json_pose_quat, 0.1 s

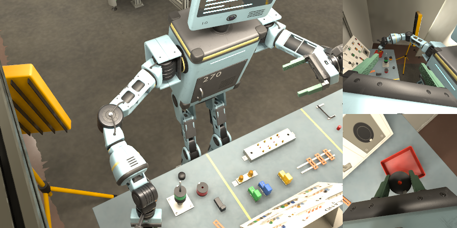R 540 -585 101, 34 -18 -92, -46 -89 0, 48. L 442 24 571, -25 -91 -34, -96 27 -1, 110. Base. Camera 918 -649 1376, -54 25 -80, 45 89 -2
{"right": {"position": [0.540, -0.585, 0.101], "rotation": [0.047, 0.952, -0.234, 0.193], "gripper": 0.048}, "left": {"position": [0.442, 0.024, 0.571], "rotation": [0.454, 0.494, -0.654, 0.351], "gripper": 0.110}, "base": [0.000, 0.000, 0.000]}

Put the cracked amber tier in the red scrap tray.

{"right": {"position": [0.546, -0.597, 0.085], "rotation": [0.052, 0.950, -0.239, 0.192], "gripper": 0.038}, "left": {"position": [0.442, 0.025, 0.572], "rotation": [0.454, 0.493, -0.654, 0.351]}}
